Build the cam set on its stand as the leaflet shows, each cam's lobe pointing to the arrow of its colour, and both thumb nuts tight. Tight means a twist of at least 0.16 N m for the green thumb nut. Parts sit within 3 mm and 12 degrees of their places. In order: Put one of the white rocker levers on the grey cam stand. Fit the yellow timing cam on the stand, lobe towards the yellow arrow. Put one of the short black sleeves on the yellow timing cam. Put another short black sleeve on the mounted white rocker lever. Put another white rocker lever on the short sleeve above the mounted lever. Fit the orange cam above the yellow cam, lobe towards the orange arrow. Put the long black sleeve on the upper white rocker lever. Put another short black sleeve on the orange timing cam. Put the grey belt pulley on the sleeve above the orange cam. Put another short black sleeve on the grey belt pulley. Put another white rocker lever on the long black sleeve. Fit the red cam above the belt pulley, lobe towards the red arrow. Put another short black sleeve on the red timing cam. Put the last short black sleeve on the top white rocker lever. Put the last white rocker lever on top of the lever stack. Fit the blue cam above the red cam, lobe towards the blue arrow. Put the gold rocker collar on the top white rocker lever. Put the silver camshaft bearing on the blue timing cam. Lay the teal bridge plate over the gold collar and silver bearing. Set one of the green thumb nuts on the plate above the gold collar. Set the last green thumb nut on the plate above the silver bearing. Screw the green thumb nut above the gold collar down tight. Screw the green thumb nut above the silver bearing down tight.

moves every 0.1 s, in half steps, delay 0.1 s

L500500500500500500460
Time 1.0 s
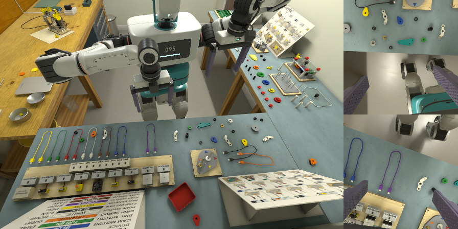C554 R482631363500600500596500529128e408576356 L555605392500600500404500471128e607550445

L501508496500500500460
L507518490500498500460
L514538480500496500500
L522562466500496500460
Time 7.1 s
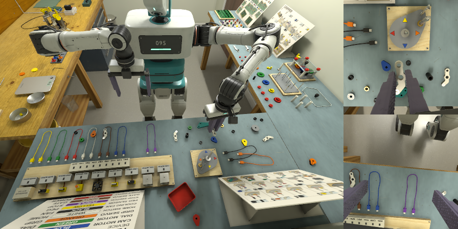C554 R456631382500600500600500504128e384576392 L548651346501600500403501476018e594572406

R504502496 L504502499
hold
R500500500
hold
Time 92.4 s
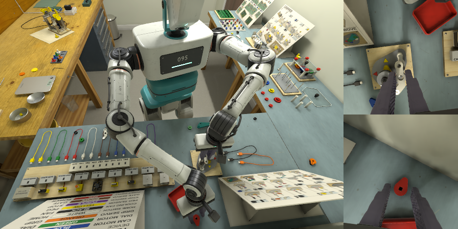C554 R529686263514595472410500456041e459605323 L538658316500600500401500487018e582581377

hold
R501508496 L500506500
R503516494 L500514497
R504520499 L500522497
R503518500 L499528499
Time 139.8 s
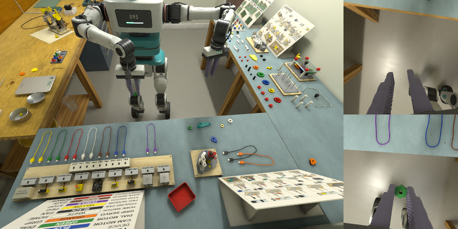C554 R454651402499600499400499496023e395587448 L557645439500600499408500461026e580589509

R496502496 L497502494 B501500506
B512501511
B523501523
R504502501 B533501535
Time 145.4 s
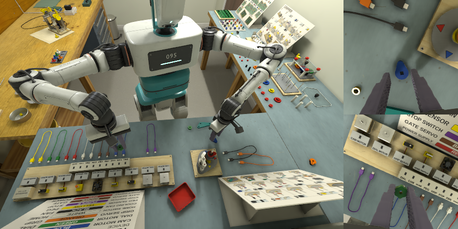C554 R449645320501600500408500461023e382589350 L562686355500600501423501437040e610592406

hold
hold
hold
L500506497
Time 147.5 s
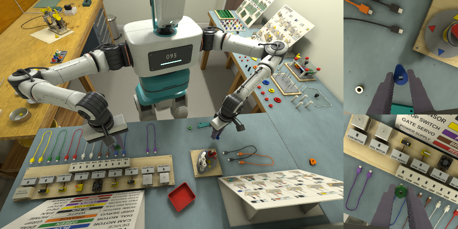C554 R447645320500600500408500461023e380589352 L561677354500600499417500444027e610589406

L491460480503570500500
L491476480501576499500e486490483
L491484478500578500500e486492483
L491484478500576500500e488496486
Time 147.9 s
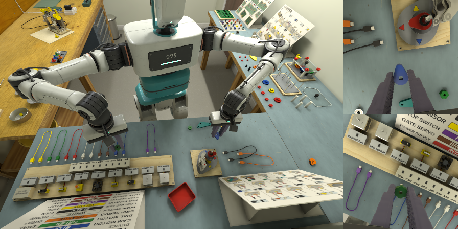C554 R447645320500600500408500461023e380589352 L559669349500600500400500495027e608586404

L491484480500576500500e488498486
L491482480499578499500e488500486
L490482479500578500500e487502485
L491484478500576500500e488496489
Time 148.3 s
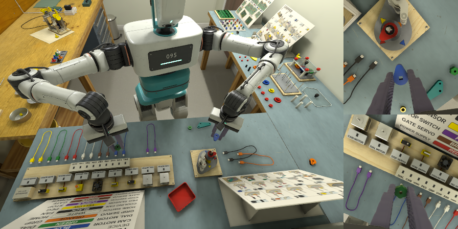C554 R447645320500600500408500461023e380589352 L557665345500600500415500552027e606585401

L493484479500576500500
L491482480500578500500
L490482479500578500500
L490484479500576500500e486498486
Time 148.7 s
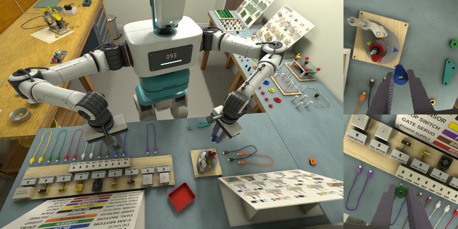C554 R447645320500600500408500461023e380589352 L555661340500600500459500591027e603585398

L490484479499576501500e487496488
L493482479497578500500e487498488
L493484479499578499500e486502486
L490484479500578500500e483502483
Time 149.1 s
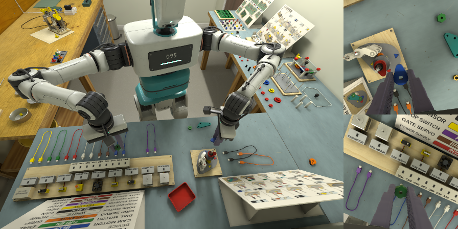C554 R447645320500600500408500461023e380589352 L554658335500600500517500599027e600585395

L490484479500576500500e484496488
L490482479500576500500
L493482479500578500500
L491484480500578500500
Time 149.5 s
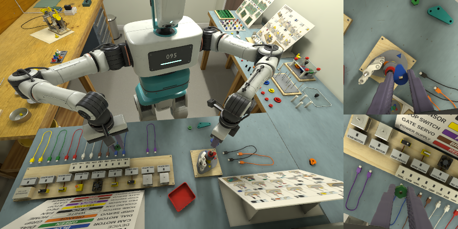C554 R447645320500600500408500461023e380589352 L551654331500600500569500572027e596585392

L491484480500576500500e483494489
L491488480500572500500
L494506483499556501500
L494528489499540501500
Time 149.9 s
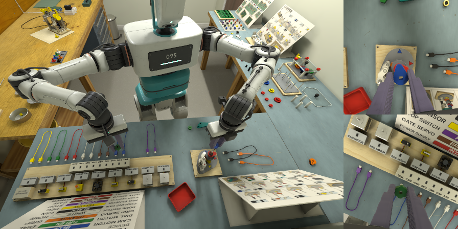C554 R447645320500600500408500461023e380589352 L549651326500600500597500525027e592585388

L498534493499522499500
L499530499
L500516500
hold
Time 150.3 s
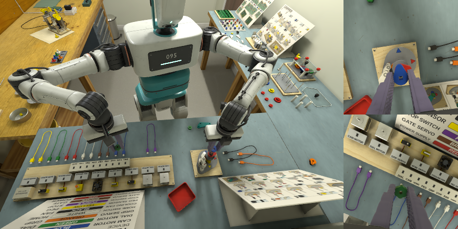C554 R447645320500600500408500461023e380589352 L549658325501600500599499511027e591589387

hold
L500500500501500501500
hold
hold
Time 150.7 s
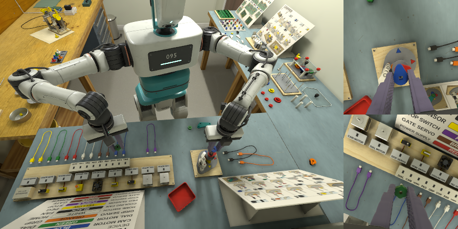C554 R447645320500600500408500461023e380589352 L549658325500600500599500511027e591589387

hold
L499502499
L497506497
L499508499
L500508500
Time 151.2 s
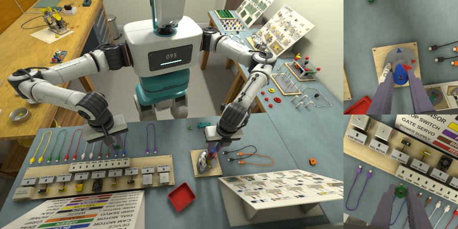C554 R447645320500600500408500461023e380589352 L549659325500600500599500511027e591589387

L500506500
L500506500
hold
hold
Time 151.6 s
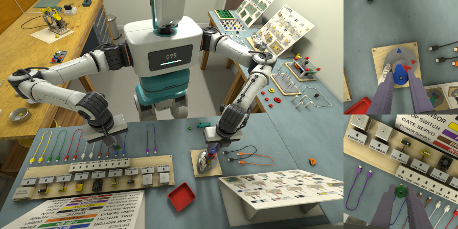C554 R447645320500600500408500461023e380589352 L549660325500600500599500511027e591590387

hold
L500512500
L500524500
L500530500
L499528501
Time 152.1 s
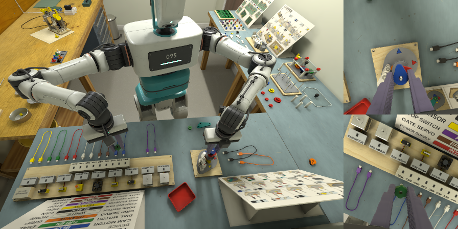C554 R447645320500600500408500461023e380589352 L549663325500600500599500511027e591592387

L499518501
L499506501500502500500
hold
hold
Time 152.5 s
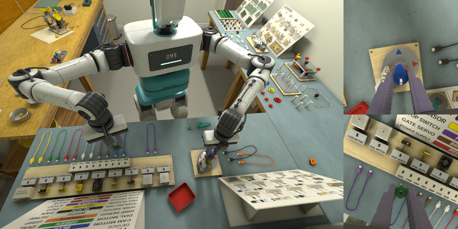C554 R447645320500600500408500461023e380589352 L549666325500600500599500511027e591594387

L499502501500500500510
L499502501500500500505
hold
hold
L500500500
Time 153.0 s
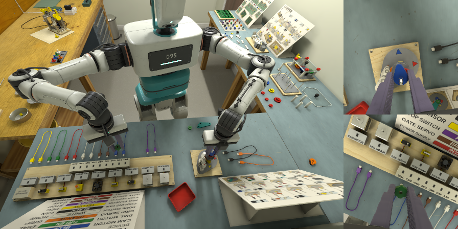C554 R447645320500600500408500461023e380589352 L549667325500600500599500510036e591594387

Le499494499
L501494499
L501482499
L500466500
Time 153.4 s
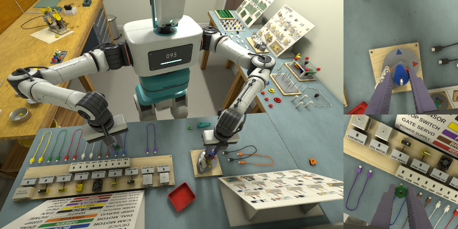C554 R447645320500600500408500461023e380589352 L549666325500600500599500510032e591593387

L500448500
L504448507500500500497
L512468520
L520492536e532492525
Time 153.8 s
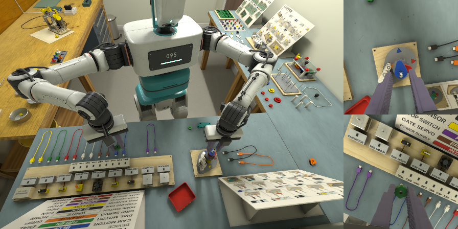C554 R447645320500600500408500461023e380589352 L549657325500600500599500510032e592589387

L532514556e550496543
L544528573
L550532584501498501500
L553536590
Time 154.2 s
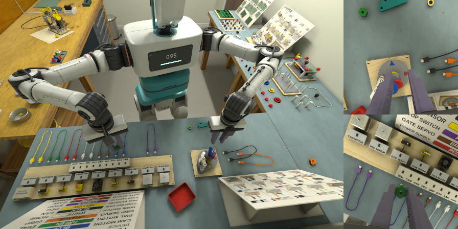C554 R447645320500600500408500461023e380589352 L556658337501600499599499510029e602588397

L554536591
L554536591
L554536591e547514587
L551540585e540514588
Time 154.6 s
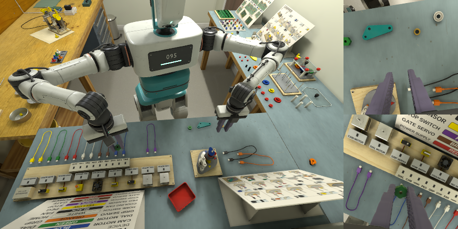C554 R447645320500600500408500461023e380589352 L567666357500600499599500511029e616593415

L544550578e531518583
L534558560
L522564535
L510558518
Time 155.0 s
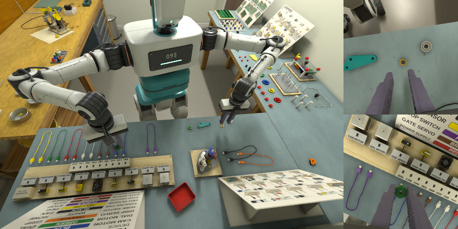C554 R447645320500600500408500461023e380589352 L577677374500600499599500511029e623597433

L504542507
L501524501
hold
hold
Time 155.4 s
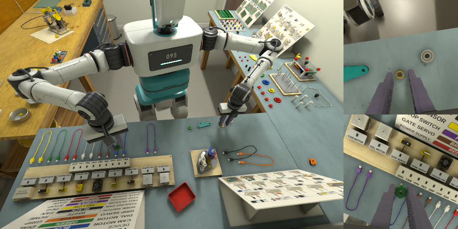C554 R447645320500600500408500461023e380589352 L578687377500600500599500511029e623600434

hold
L499508499
L497516500
L497518500
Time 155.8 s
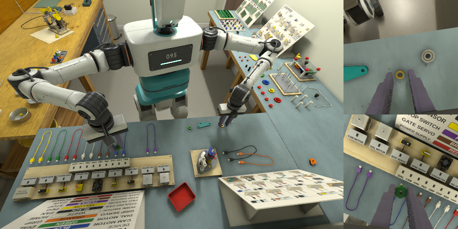C554 R447645320500600500408500461023e380589352 L578688377500600500599500511029e623601434

L499516501
L500510500
L500504500
hold
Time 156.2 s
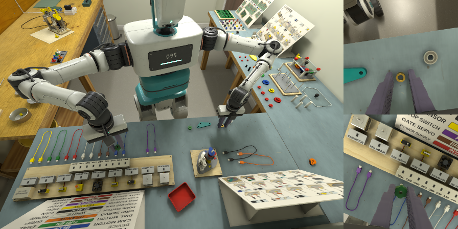C554 R447645320500600500408500461023e380589352 L578691377500600500599500511029e623602433

L500500500500500500471
hold
hold
hold
hold
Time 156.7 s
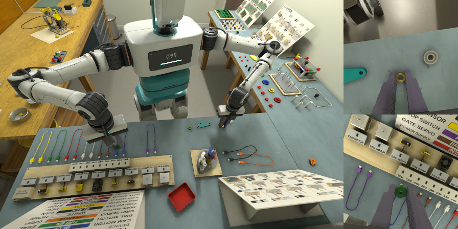C554 R447645320500600500408500461023e380589352 L578691377500600500599500511017e623602433

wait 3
L500488500
L500472500
L496448496
Re500500500 L490428487e498468493
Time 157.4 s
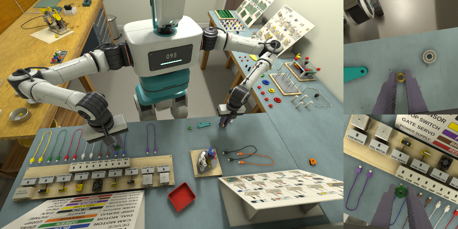C554 R447645320500600500408500461023e380589352 L578688377500600500599500511016e623601434

L477422466e489464462
L461424443e480466437
L451440425
L443456415
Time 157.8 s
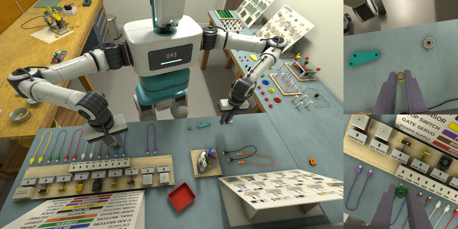C554 R447645320500600500408500461023e380589352 L573672369500600500599500511016e621594426

L439462411
L439464411
L440464412
L440464409e434478428
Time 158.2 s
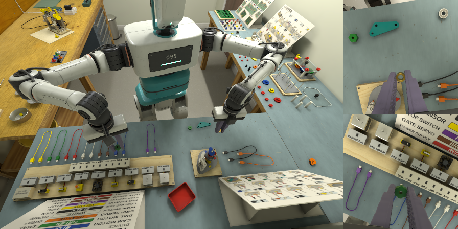C554 R447645320500600500408500461023e380590351 L560662350500600501599500511016e610590405

L440464409
L440466412
L445470419
L452478426
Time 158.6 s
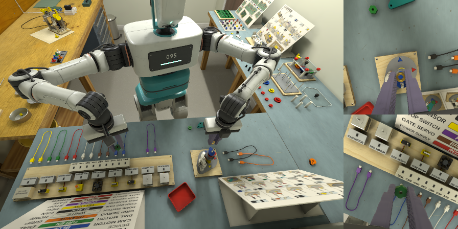C554 R447645320500600500408500461023e380589352 L547654330500600501599500511016e593587389

L465500444
L478524465
L493532482
L498528493e497508497
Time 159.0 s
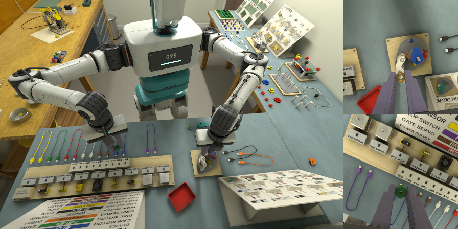C554 R447645320500600500408500461023e380589352 L538654317500600501599500511016e579588380

L501516499
hold
hold
hold
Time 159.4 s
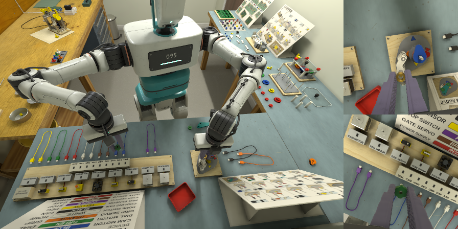C554 R447645320500600500408500461023e380589352 L538658317500600500599500511016e578589380

hold
L500506500
L500514497
L500522497
L500524500
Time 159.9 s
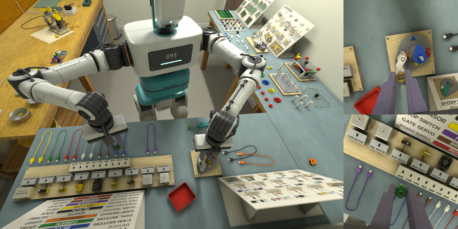C554 R447645320500600500408500461023e380589352 L538660316500600500599500511016e578590380

L499522501
L500518500
L500510500
hold
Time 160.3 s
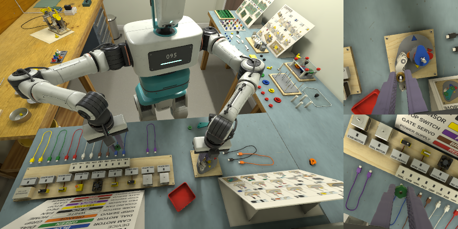C554 R447645320500600500408500461023e380589352 L538664316500600500599500511016e578593380

L500500500
hold
L500500500500500500510
L500500500500500500507
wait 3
